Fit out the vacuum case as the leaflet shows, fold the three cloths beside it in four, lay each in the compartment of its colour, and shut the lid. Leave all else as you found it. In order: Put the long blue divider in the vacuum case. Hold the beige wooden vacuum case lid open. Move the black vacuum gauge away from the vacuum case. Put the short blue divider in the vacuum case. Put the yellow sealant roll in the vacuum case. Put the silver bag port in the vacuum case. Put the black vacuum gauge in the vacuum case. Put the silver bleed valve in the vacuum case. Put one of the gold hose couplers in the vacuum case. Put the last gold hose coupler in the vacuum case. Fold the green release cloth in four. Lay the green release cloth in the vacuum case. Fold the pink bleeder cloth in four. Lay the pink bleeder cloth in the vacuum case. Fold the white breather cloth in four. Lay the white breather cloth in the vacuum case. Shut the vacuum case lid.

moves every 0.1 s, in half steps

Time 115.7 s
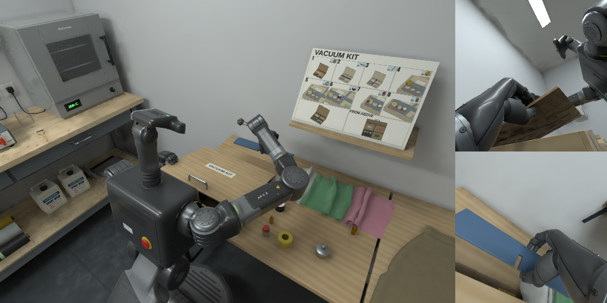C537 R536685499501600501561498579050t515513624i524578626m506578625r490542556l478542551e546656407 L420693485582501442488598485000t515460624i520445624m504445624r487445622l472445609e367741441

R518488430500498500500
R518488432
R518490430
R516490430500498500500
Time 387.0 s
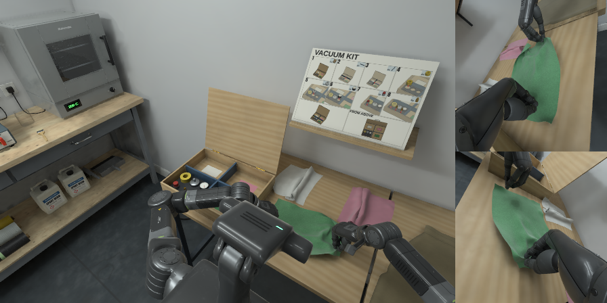C537 R588713382500600500457500590000t515539625i522552626m504551626r488547621l472549610e619664285 L527714406499600501401499484000t515454624i522447627m504452624r487449621l473447609e427682410

L500498498t501493497i498508497m501500500
Lt502488495i498511496m501502499
Lt502488495
Lt502485494i499513495m500503499
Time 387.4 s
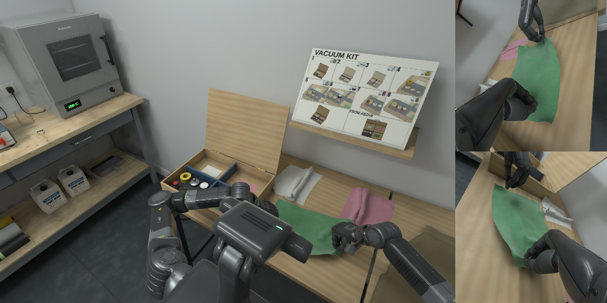C537 R588713382500600500457500590000t515539625i522552626m504551626r488547621l472549610e619664286 L527714406499600501401499484000t515452623i522447627m504452624r487449622l473447609e427682410

Lt502487495i499513495
Lt502489496i498511496m500502499
Lt501495498i498507497m500500499
Lt501496498
Lt502494497i499509496m500501499
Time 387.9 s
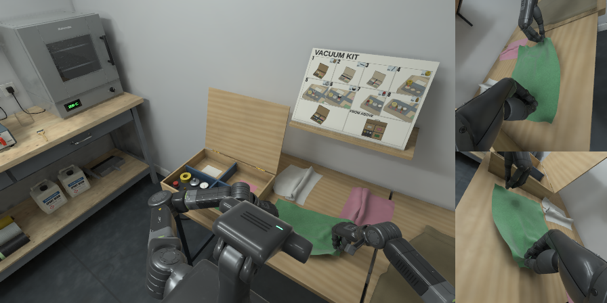C537 R588713382500600500457500590000t515539625i522552626m504551626r488547621l472549610e619664286 L527714406499600501401499484000t514452623i522447626m504451624r487449621l473447609e427682410

Lt503484492i498514494m500504498
Lt503478489i497517493m501505498
Lt504477488i497518492m501506497
Lt504479489m501505497
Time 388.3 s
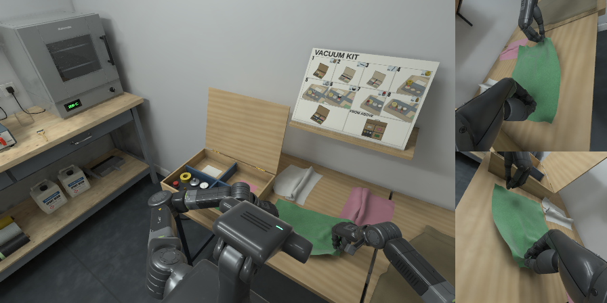C537 R588713382500600500457500590000t515539625i522552626m504551626r488547621l472549610e619664286 L527714406499600501401499484000t514451622i521446626m504451624r487449622l473447609e427682410

Lt504481491i502518493m500505497
hold
hold
Lt502487494i495509496m501504498
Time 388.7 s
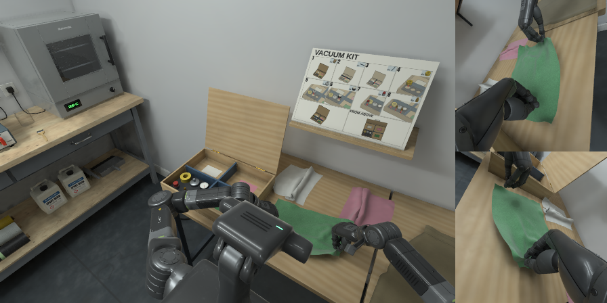C537 R588713382500600500457500590000t515539625i522552626m504551626r488547621l472549610e619664286 L527714406499600501401499484000t515448621i525452625m503451624r487449622l473447609e427682410

Lt502489495
hold
Lt503489495i498510496
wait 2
Lt503491496i497509496m501504498
Li497509496
hold
Lt503489495i498510496
Lm501505498
hold
Lt503491496i499510496m501504498
Lt503492496i499509496
hold
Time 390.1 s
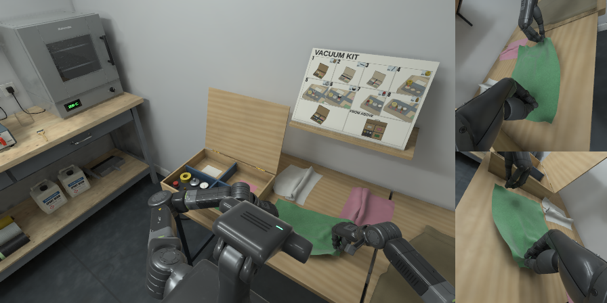C537 R588713382500600500457500590000t515539625i522552626m504551626r488547621l472549610e619664286 L527714406499600501401499484000t514448621i522450625m504450625r487449621l473447609e427682410

Lt503491495i498510496m501505498
Lt504486493i498512495m501506497
Lt504485492i498513494
Lt504487494i498511495
Lm501505498
Lt503486493i496511495m501506497
Lt503487493i497511495
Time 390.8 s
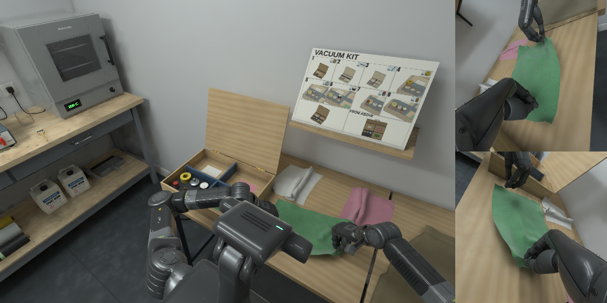C537 R588713382500600500457500590000t515539625i522552626m504551626r488547621l472549610e619664286 L527714406499600501401499484000t514447621i522451625m504450625r487449622l473447609e427682410

Lt503488494i498511495m501505497
Lt504488494m501506497
Lt504487493i499512495
Lt504486492
Lt504486493
Lt504487494
hold
Lt503488494i497510495
Lt503491496i498509496m501505498
Lt503490495i498510496
Lt504488494i499511495m501506497
Lt503491496i498509496m501505498
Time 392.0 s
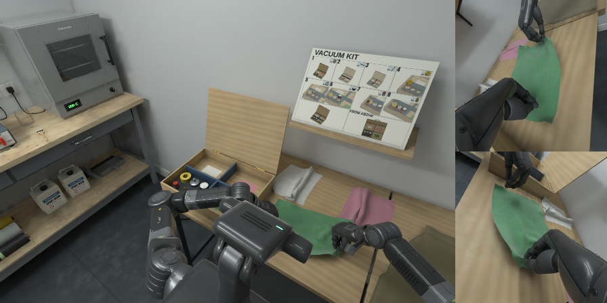C537 R588713382500600500457500590000t515539625i522552626m504551626r488547621l472549610e619664286 L527714406499600501401499484000t514447621i522451625m503450625r487449622l473447609e427682410

Lt503493496
Lt503490495i498509496
Li498509496
Lt504488494i498511495m501506497
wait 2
L498502496t503491495i498508496m501504497r500499500l499499500
L498504494500500502500t502506501i498497500m500494500r499490501l499492501
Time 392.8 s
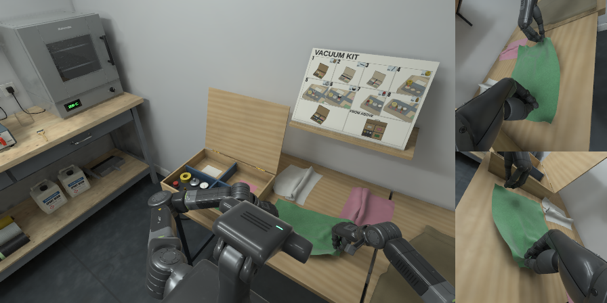C537 R588713382500600500457500590000t515539625i522552626m504551626r488547621l472549610e619664286 L527714406499600501401499484000t514446620i523452625m503450625r487449621l473447609e427682410

L498506492t501527504i499479502m500479501r500482501l499480501
L498504492498502502500t501538505i500472502m500477502r500479500l500476500
L498506492t502537506i500473502m501477502r501486499
L498504492500500502500t501521501i499485499m501487500r501489499l501491499
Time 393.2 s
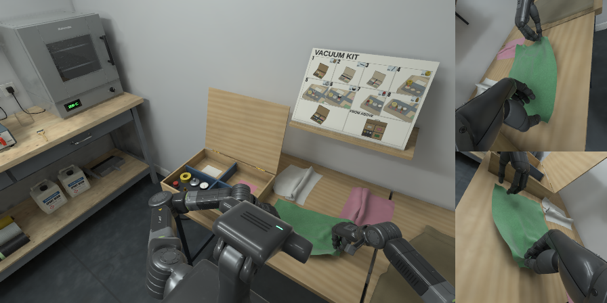C537 R588713382500600500457500590000t515539625i522552626m504551626r488547621l472549610e619664286 L526716404498600500401498485040t515480625i522425626m503426626r487427622l472422610e427683410

L498506494r500493500l501496499
L498508498
L498510498
L500508498t500501500
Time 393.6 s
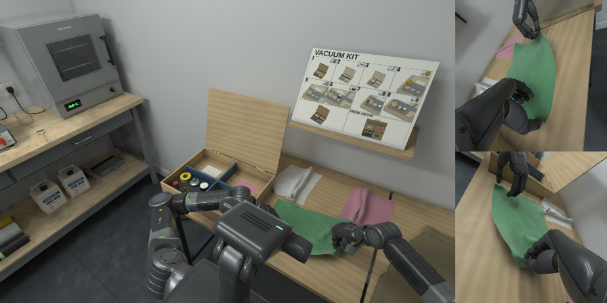C537 R588713382500600500457500590000t515539625i522552626m504551626r488547621l472549610e619664286 L526718404497600500401497485048t515484624i521422625m504421626r487422622l473420609e427684410

L500508498
L500510498
L500510498
L500508498
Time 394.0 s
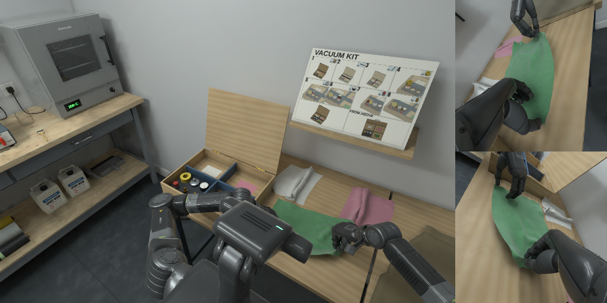C537 R588713382500600500457500590000t515539625i522552626m504551626r488547621l472549610e619664286 L526720404497600500401497485048t515485624i521422625m504421626r487422622l473420609e427685409

L498508498
L498508498
hold
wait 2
L500500498
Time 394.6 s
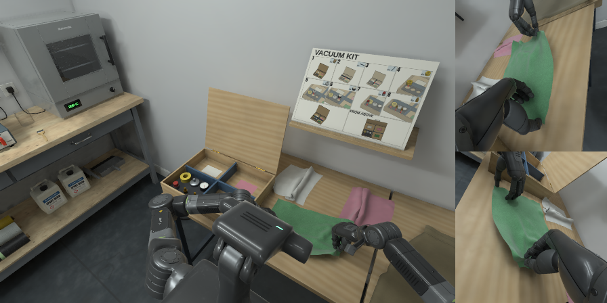C537 R588713382500600500457500590000t515539625i522552626m504551626r488547621l472549610e619664286 L526722404497600500401497485048t515485624i521422625m504422625r487422622l473420609e426685409

L500504498
L498506498
hold
L498506500
hold
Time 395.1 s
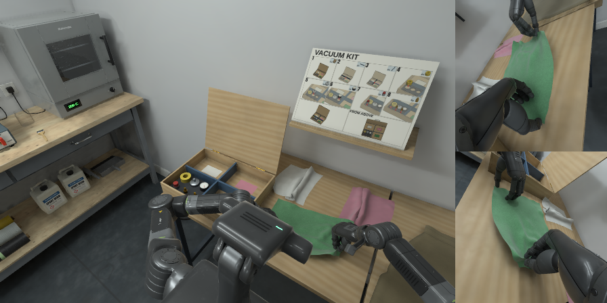C537 R588713382500600500457500590000t515539625i522552626m504551626r488547621l472549610e619664286 L526722404498600500401498485047t515485624i521422625m504423625r487422622l473420609e426686409

hold
Li500499501m501499501
hold
Lm501498501
hold
Li500498500
Lm500498500
Lt500497500i500503500m499502500r500503500l500503500
L498506498t500495500i500505500m499505500r500505500l500505500
Lr500505500l500505500
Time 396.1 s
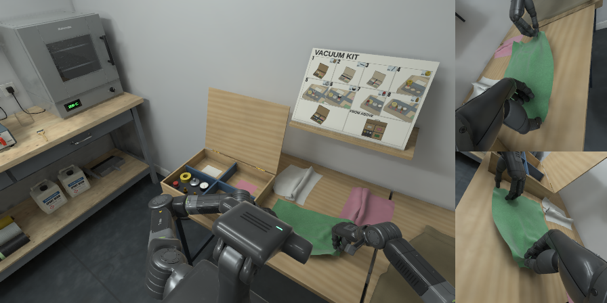C537 R588713382500600500457500590000t515539625i522552626m504551626r488547621l472549610e619664286 L527722404498600500401498485042t515482624i521424625m504425625r487425622l473423609e426686409

Lt500495500i500505500m500505500r500505500l500505500
Lt500496500i500505500m500505500r500505500l500505500
L494504498t500496500i500505500m500505500r500506500l500505500
Lt500496500i500505500m500505500r500505500l500505500
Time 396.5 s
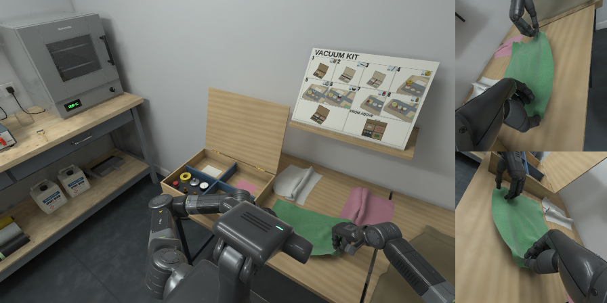C537 R588713382500600500457500590000t515539625i522552626m504551626r488547621l472549610e619664286 L527722404498600500401498485033t515477624i521428626m504431625r487431622l473429609e426686409

Lt500496500i500505500m500505500r500506500l500505500
Lt500496500i500506500m500505500r500506500l500505500
Lt500496500i500506500m500505500r500506500l500505500
L498506498t500496500i500506500m500505500r500506500l500505500
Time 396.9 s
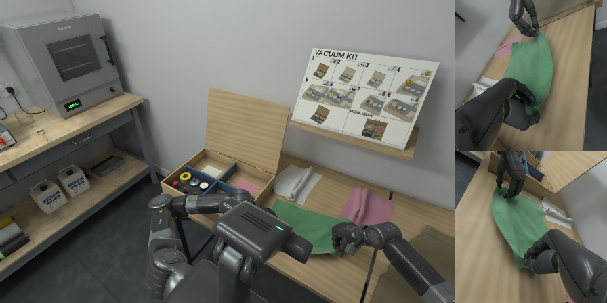C537 R588713382500600500457500590000t515539625i522552626m504551626r488547621l472549610e619664286 L527722404498600500401498485023t515473624i521433626m504437625r487438622l472435609e426686409

Lt500495500i500506500m500505500r500506500l500505500
Lt500495500i500506500m500505500r500506500l500505500
Lt500495500i500507500m500505500r500506500l500505500
Lt500495500i500507500m500505500r500506500l500505500
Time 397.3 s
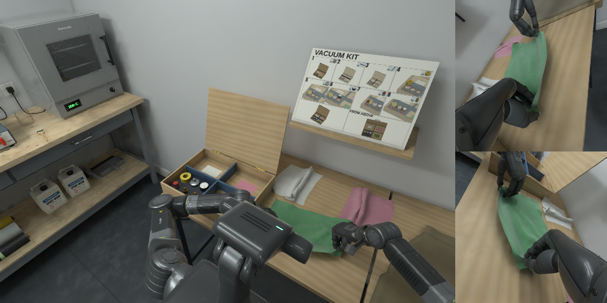C537 R588713382500600500457500590000t515539625i522552626m504551626r488547621l472549610e619664286 L527722403498600500401498485012t515467625i521438626m504443625r487446622l472441609e426686409

L496506500t500495500i500508499m500505500r500506500l500505500
Lt499495500i500503499m500505500r500506500l500505500
L494504500t499495500m500505500l500505500
Lt500495500m500505500l500505500
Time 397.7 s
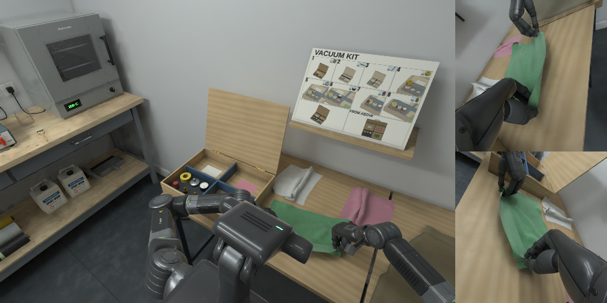C537 R588713382500600500457500590000t515539625i522552626m504551626r488547621l472549610e619664286 L527722404498600500401498485002t515462625i521440626m504448626r487452622l472448609e426686409

L496504498t500494500m500506500l501504500
Lt500494500
L496506500t500493499m500501499
R500498498 L496506500t500493498i500502500m501503499
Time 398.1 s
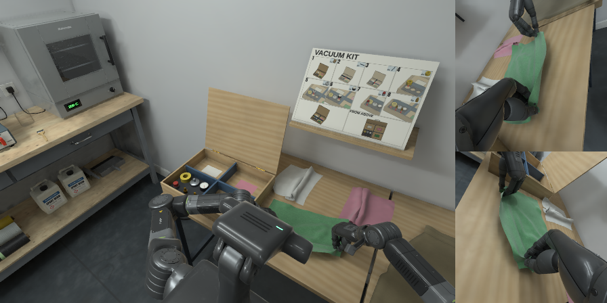C537 R588713382500600500457500590000t515539625i522552626m504551626r488547621l472549610e619664286 L527722404498600500401498485000t515459626i521441625m504450626r487452622l473451609e426686409

Lt501486494i499507498m501506497
Lt502479491i499511497m501509497
Lt502476490i499511496m501509496
hold
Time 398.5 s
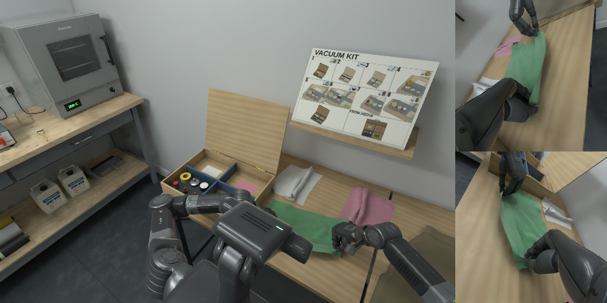C537 R588713382500600500457500590000t515539625i522552626m504551626r488547621l472549610e619664286 L527722404498600500401498485000t516458625i521444625m504451626r487453622l473451609e426686409

Lt501477490
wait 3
L496500498
L496496498500500498500
L498492498
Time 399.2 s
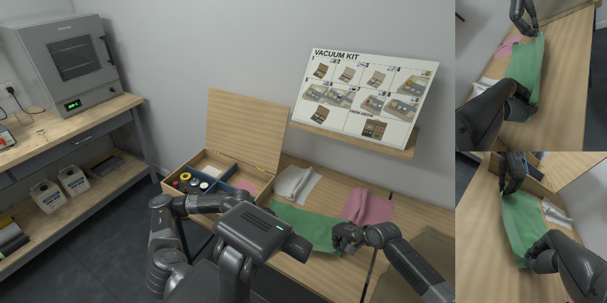C537 R588713382500600500457500590000t515539625i522552626m504551626r488547621l472549610e619664286 L526721404498600500401498485000t517457625i521443625m505450626r487453622l473451609e426686409

L498486498500500498500
L500478500
L502474502
L504472502
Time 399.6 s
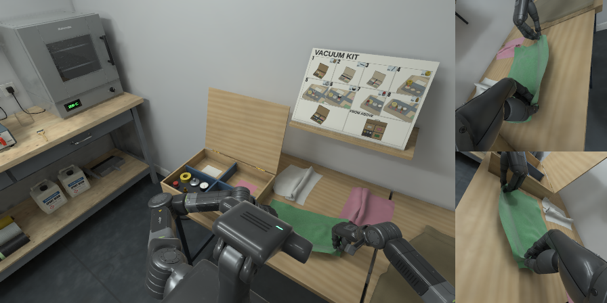C537 R588713382500600500457500590000t515539625i522552626m504551626r488547621l472549610e619664285 L527717404499600500401499485000t517457625i521443625m505450627r487453622l473451609e426684409

L504472502
L502480500
hold
L500498498
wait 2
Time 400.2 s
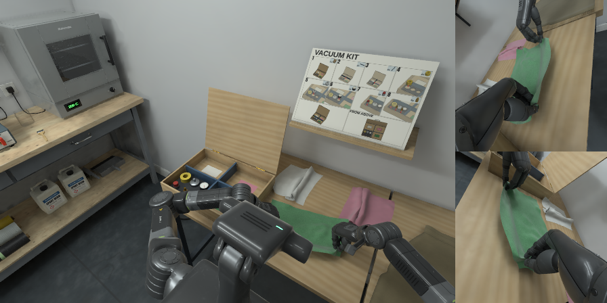C537 R588713382500600500457500590000t515539625i522552626m504551626r488547621l472549610e619664285 L527714404499600500401499485000t517457625i521443625m505450627r487453622l473451609e428683410

hold
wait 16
R500482494500506500500 L502482504
R500466490500510500500 L504464510
R500456488500514500500 L504456512
